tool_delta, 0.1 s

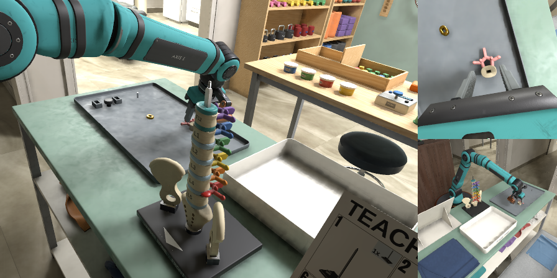R 6 454 885, -23 92 31, 81 0 58, 53. Camera 1268, 5 52 85, 99 -10 0

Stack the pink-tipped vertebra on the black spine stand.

R499500503
